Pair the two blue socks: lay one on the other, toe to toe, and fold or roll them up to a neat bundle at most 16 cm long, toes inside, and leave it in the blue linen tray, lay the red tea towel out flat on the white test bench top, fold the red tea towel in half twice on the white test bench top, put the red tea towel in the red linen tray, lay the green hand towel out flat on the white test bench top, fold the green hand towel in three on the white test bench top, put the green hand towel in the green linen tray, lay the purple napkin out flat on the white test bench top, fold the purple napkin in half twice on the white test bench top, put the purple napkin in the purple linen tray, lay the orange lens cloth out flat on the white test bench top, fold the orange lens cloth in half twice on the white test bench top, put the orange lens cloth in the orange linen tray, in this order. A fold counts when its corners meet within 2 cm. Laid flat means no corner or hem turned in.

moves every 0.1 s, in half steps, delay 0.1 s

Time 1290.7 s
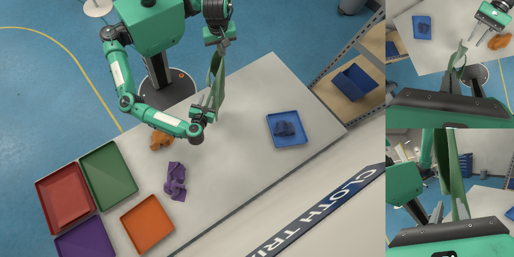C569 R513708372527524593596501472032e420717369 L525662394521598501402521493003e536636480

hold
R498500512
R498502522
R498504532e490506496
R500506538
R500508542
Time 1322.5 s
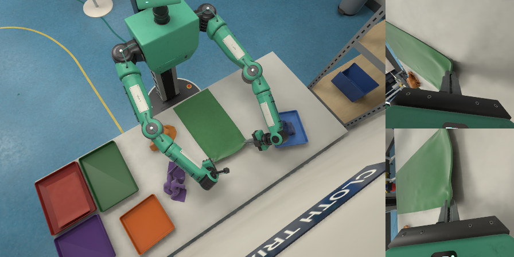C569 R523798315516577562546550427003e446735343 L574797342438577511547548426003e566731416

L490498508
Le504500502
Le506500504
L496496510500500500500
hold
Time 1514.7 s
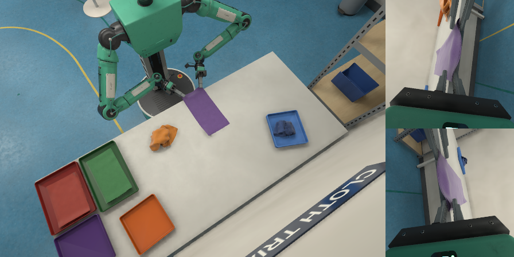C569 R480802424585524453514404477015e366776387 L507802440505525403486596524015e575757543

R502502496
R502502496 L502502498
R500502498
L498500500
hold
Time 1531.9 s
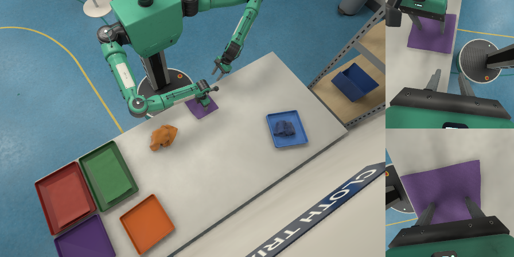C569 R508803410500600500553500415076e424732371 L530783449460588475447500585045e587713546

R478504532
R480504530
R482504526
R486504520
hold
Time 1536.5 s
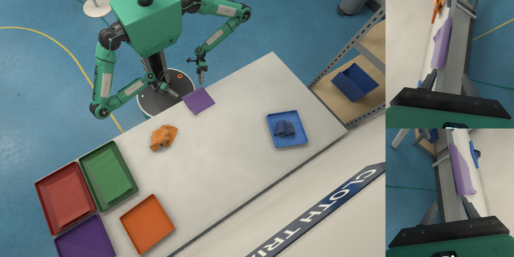C569 R467808428582538458523410464062e356772387 L509808454504530405482594529070e575751555

R510490496476500484510e508516510 L496488468492500496500
R528488490484500490500e524510502 L498490458496500498500
R544486484e538504494 L500494454
R554488476e542500488 L500496454
R552492472e538496488 L500496454500500500505
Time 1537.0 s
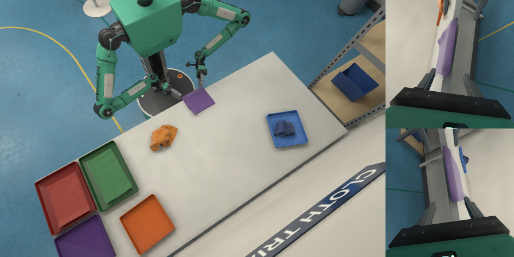C569 R476805424585524453515404477072e362776388 L509806443505524403486596523070e575757547

R540496476e532496490 L500496462
R528498484e522496492 L500496474500500500497
R514500494 L500496488
hold
R498498500
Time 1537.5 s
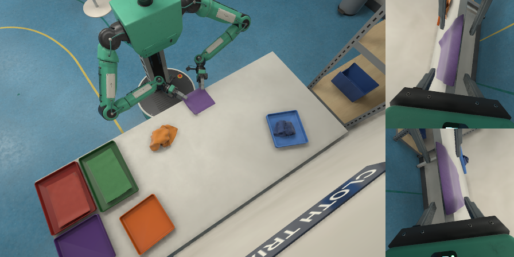C569 R483805420585524454515404477072e367775386 L509805437505524403486596523072e575759543

hold
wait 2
R496492506500500500488 L498496504500500500488
R494488512500500500473 L496492508500500500473
R494486514 L496490510
R494488510500500500487 L494488510500500500487
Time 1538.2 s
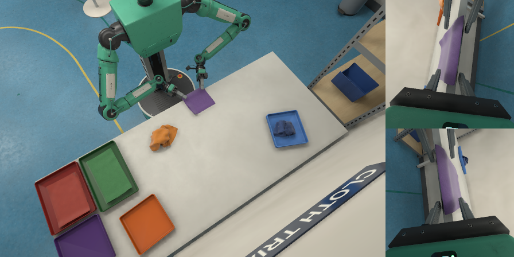C569 R482803422585524454515404477045e367775386 L509804438505524403485596523045e575758544

R494488508 L494488508
R494490506500502500487 L496490506500500500487
R496494504 L496492504
R498496504500500500490 L496494504500500500490
R498500502 L496498504
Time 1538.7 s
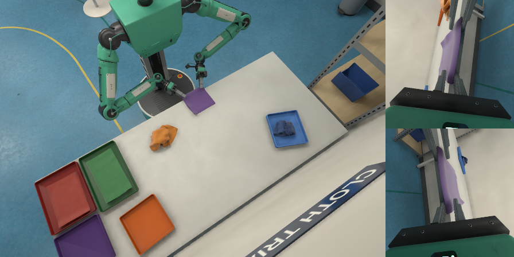C569 R481802423585525453515404477009e367776387 L508802439505525403485596524009e575757545

R498502502500500500497 L498502502
hold
R498498502500500498505
R498498500500500498495 L498498500500500500495
hold
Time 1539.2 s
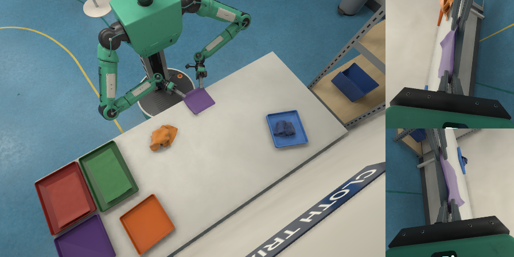C569 R481802423585524453514404476008e367776387 L508802439505525403485596524004e575757545

hold
hold
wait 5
L498498502
R500496502
L500496500
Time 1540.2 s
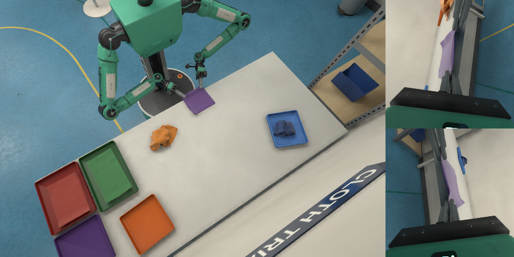C569 R481802423585524453514404476003e367776387 L508802440505525403485596524004e575757545

R498496500 L500494500
R498496500
hold
hold
hold
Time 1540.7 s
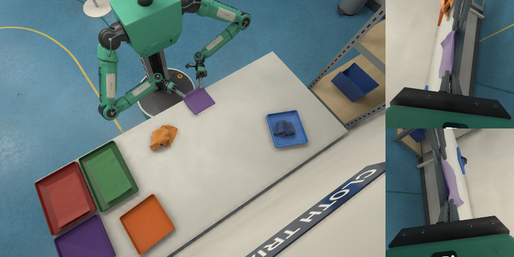C569 R481801423585524453514404476003e367776387 L508802439505525403485596524004e575757545

hold
R502492496504500504500 L502492496504500502500
R506486488512500508500 L506484490512500506500
R510476482520500512500e510470472 L510476482520500512500
R512470478524500516500e514460464 L514470478524500514500
R514464474524500516500e516456462 L516464474524500516500
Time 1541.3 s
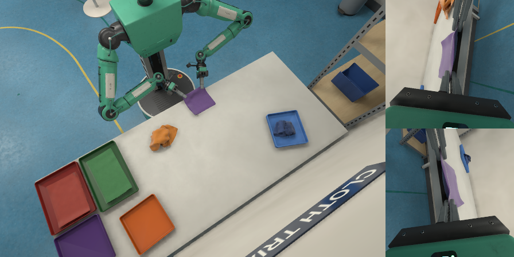C569 R484797420582537457522409464003e369770382 L510797436503537407478591536004e578751542

R516462472524500516500e516454462 L516460474524500516500
R516460472522500514500e518450464 L516458472524500514500
R518456472522500512500 L518458470522500512500
R518456470520500512500 L518458468520500512500
R518458470520500514500 L518458468520500512500
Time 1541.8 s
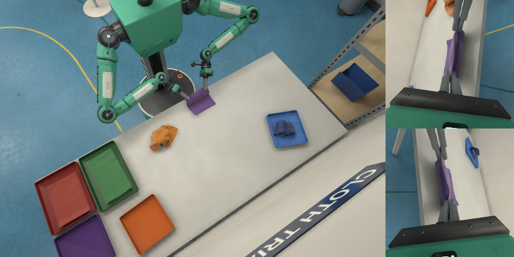C569 R489786412576555467533422447003e374757373 L515787428497555417467578553004e584739535

R520458468520500514500 L518458468522500514500
R520458468520500512500 L518458468522500514500e516438464
R520458468518500510500 L520458466518500512500
R520458466516500510500 L520458464516500510500
R522460462514500508500 L520460464514500508500
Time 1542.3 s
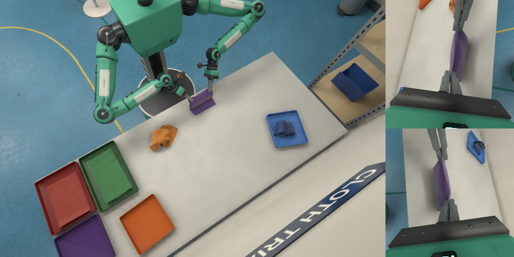C569 R494777403570567476540435436003e377746367 L520777419490567427459565565004e587726528

R524462460512500506500 L522462462512500506500
R522464462510500506500 L524464462510500506500
R522464462510500506500 L524464464510500506500
R524462462510500506500 L524464462510500506500
R524462460510500506500 L524464460510500506500
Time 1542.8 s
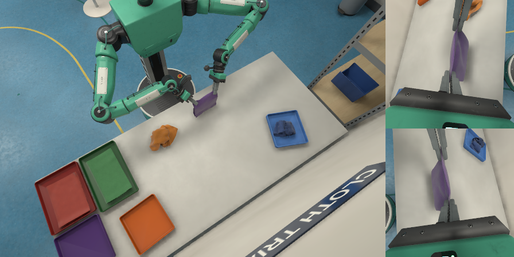C569 R502766392565574485545446429003e381733363 L528766408485574435456554572004e588715519

R524464460510500508500e518462490 L524464460510500506500
R524464458510500506500 L524464460510500506500
R526466458510500506500 L524466458510500506500e496476462
R526470458510500506500e514486496 L526470456510498506500e494476462
R526474456506500504500e524484498 L528474456506498504500
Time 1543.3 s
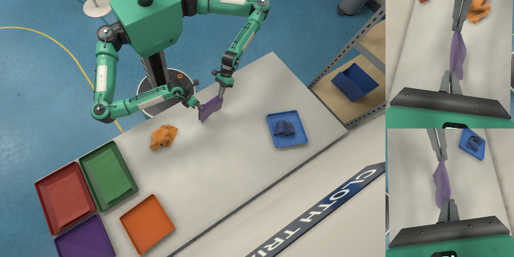C569 R509757380560579492548456424003e386725361 L535758396481579442452544576004e587708511

R526476452504500502500e524484498 L528476456504500502500
R528476452502500502500 L528476454504500502500
R528480452502500502500 L528480452
R528480452502502502500 L528480450502500502500
R528480452504502502500 L530480452504500502500
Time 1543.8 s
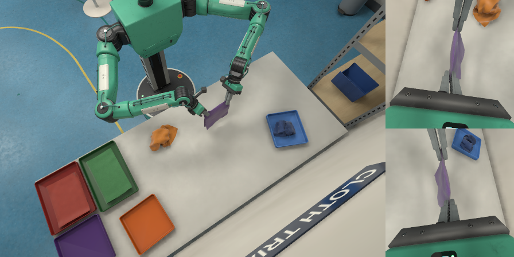C569 R516753368559581495549459423003e391722361 L542753385479581445452541577004e586707503

R528480452e520494502 L530480454e488492458
R528482454502500500500e534488504 L528482454502500502500e486492458
R524484462502500502500 L522484462
R518488474 L516488474502498500500
R506494488 L508494488
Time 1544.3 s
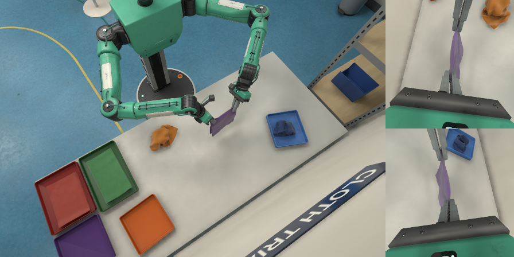C569 R524748356557582497550462422003e400719362 L550749372478582447451537579004e583706492

L502496498500500500500
L496498502
R498498502
hold
R498500502502500500500
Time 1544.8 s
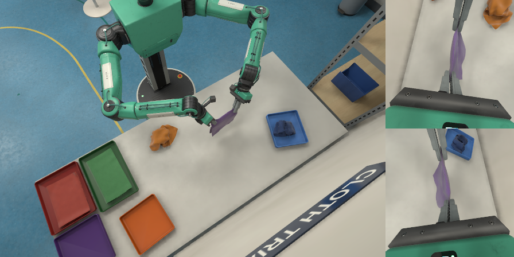C569 R524748355557582496549462422003e401719362 L550749372478582447451538579004e582706492

R498498502
hold
hold
B500498500
B501494500
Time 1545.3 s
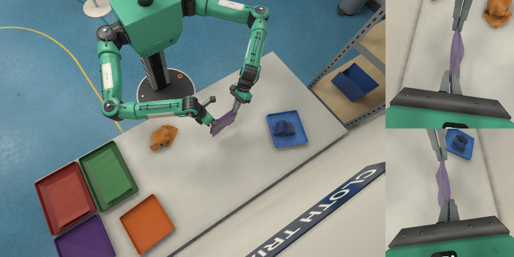C569 R524748355557582497549463422003e401719362 L550749372478582447451537579004e582706492

B502488500
B503482500
B504477500
B505472500
B505467500
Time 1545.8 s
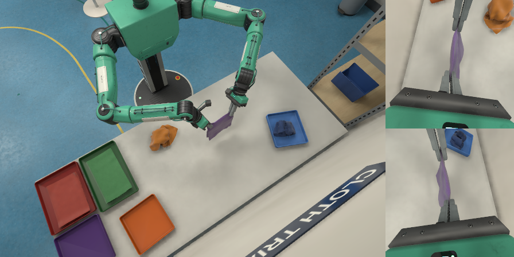C569 R518748349557582497549463422003e395719357 L544749366478582447451537579004e577706487

B506462500
B507457500
B508452499
B508448499
B509445500
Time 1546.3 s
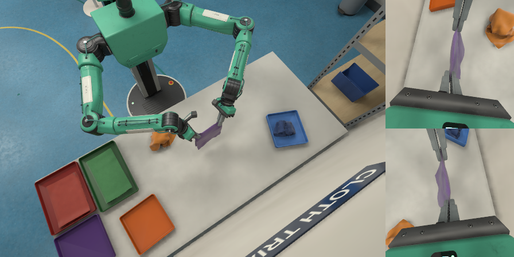C569 R500748334557582497549463421003e379719343 L526749350478582447451538579004e561706473

B510441500
B510438500
B511435500
B511433499
B511430499
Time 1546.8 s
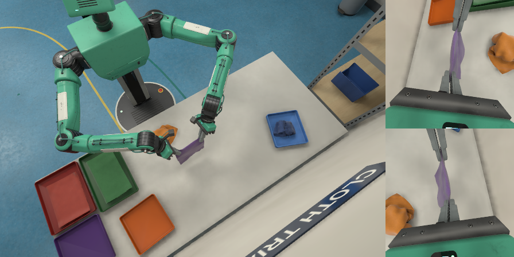C569 R476748312557582497549463421003e355719321 L502749328478582447451538579004e537706451

B512428500
B512426500
B512426499
B512426499
L498496502 B512425500
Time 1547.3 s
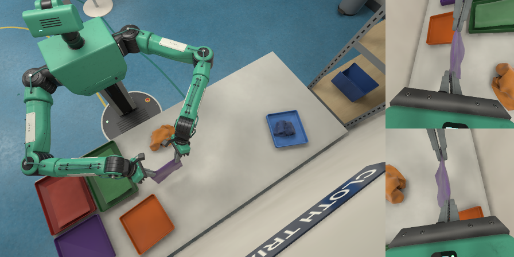C569 R442748283557582497549463421003e319719290 L468749299478582447451537579004e501706419

B512426500
B512426500
B512428499
B512429499
B511431500
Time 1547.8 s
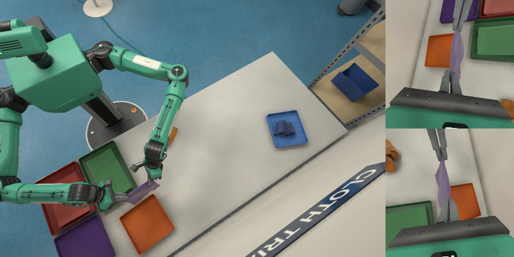C569 R415748259557582497549463421003e295719269 L441748275478582447451537579004e477706398

B511433500
B511436500
B510439500
B509443500
B509447499
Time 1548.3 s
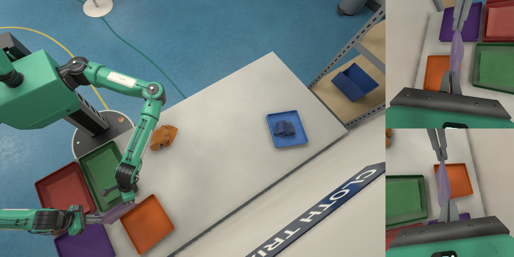C569 R386748234557582497549463421003e263719241 L413749250478582447451537579004e446706370

B508450499
B507455500
B507459500
B506464500
B505469500
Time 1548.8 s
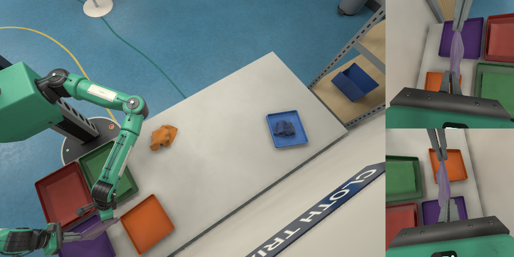C569 R370748219557582497549463421003e248719228 L396748235477582447451538579004e431706357

B504474500
B503479500
B502485500
B502491500
hold
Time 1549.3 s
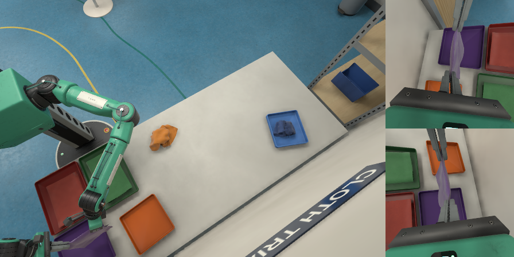C569 R360748211557582497549463421003e237719219 L387748227478582447451538579004e420706347

hold
hold
hold
hold
hold
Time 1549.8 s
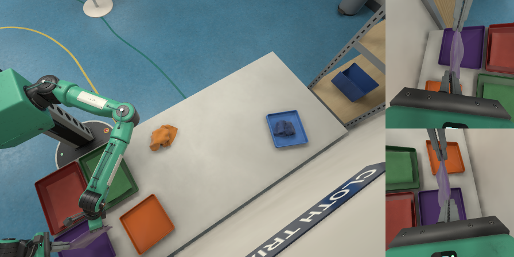C569 R361748211557582497549463421003e237719219 L387748227477582447451538579004e420706347

hold
hold
hold
hold
hold
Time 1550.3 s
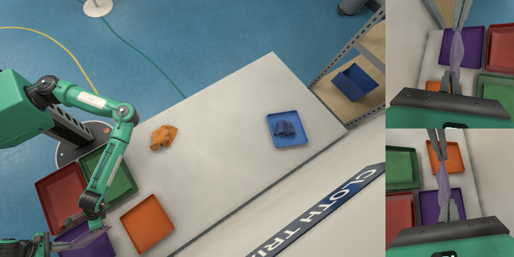C569 R361748211557582497549463421003e237719219 L387748227477582447451537579004e420706347

hold
R496498492 L496498492
R496498480498500498500 L494498480498500498500
R494498464 L494498466
R492498454498500498500 L494496456498500498500
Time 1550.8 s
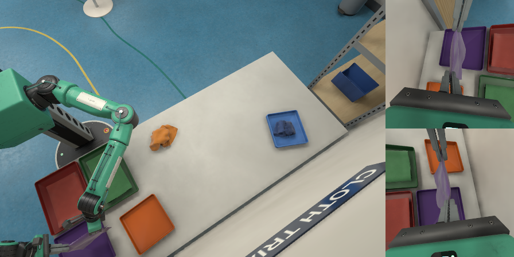C569 R361748208558582496549462422003e237719219 L387748224478582447452538579004e419706345

R492498452496500498500 L492496450496500498500
R492498452496500498500 L492498452
R492498452496500498500 L494496454496498498500
R492498454 L494496454496498498500
R492498454496500498500 L492496452496500498500e472500454
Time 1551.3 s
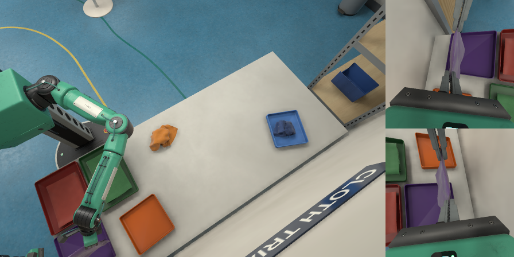C569 R359748193559580494548459423003e237720219 L385748210479580444452541577004e413707332

R494498452 L494498452496500498500
R496500452496500498500 L496498454496498498500
R498500454496500498500 L498502454496498496500
R500502454496500498500 L500502454496500496500
R502504454496500496500 L502504454496500498500
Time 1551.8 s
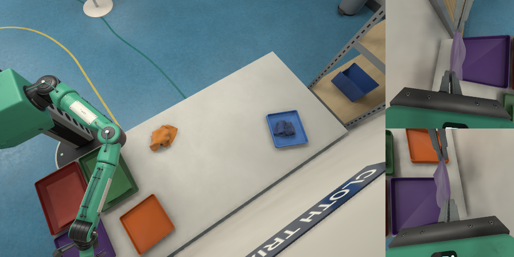C569 R358749180560579492548456424003e239720219 L384749196481579442453545576004e405708321

R506506454496500496500 L504506454494500498500
R506506454494500498500 L506508454494500496500
R506506456494502498500 L506506456
R506508456e534496510 L506508458496498498500
R506516464496500498500e536500508 L506516464496498498500
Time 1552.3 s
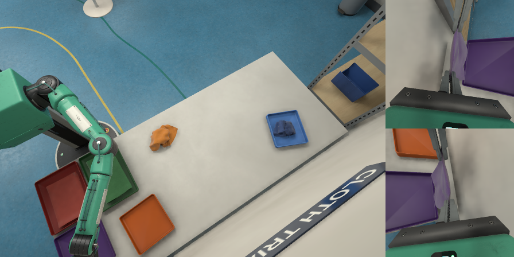C569 R360751169562577489547452426003e244721220 L386751185482577439454548575004e398710313

R506524472496500498500e530508510 L506524474496500498500e464516468
R504536486 L504534486
R502540494 L504538494
R502538500 L502538500
R502526500 L500526500
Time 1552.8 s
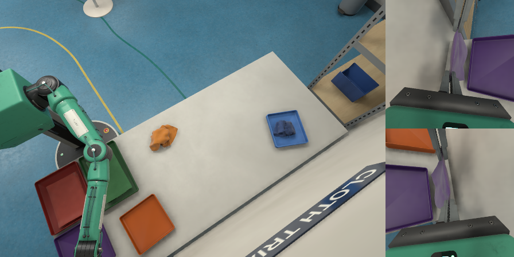C569 R362761163563576488546450427003e249724222 L388761179483576438454550573004e391716307

R500510502 L498512502
hold
hold
R498498502
hold
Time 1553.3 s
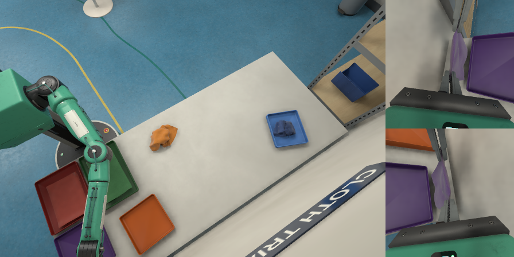C569 R362762162563576488546450427003e250725222 L388763179483576437454550573004e391717307

hold
R498498504
L498496504
hold
hold
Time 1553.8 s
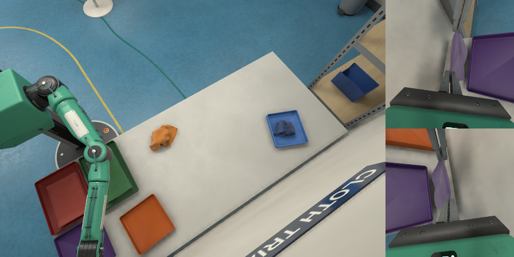C569 R362763162563576488546450427003e250725222 L388763178483576437454550573004e391717307

hold
hold
hold
hold
hold
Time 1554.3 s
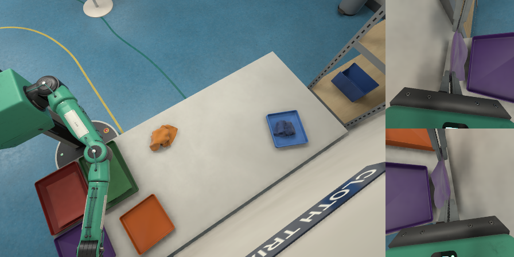C569 R362763162563577488546450427003e250725222 L388763178483576437454550573004e391717307

hold
R494498510 L494498510
R488500518498500500500 L490498518498500498500
R484502526498500498500 L484500528
R480500532498500498500 L480500534498500498500
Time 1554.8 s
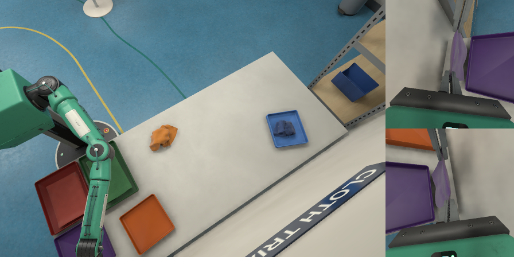C569 R360763165563576487546449427003e247726222 L386763181484576437454551573004e393717308

R478502536498500498500 L478502536496500498500e528496526
R478504536498500498500 L478504536e526494528
R480508534498498498500e466510496 L480506536498500500500
R480510532498498498500 L482510534498500498500
R482510530498500498500 L482512532
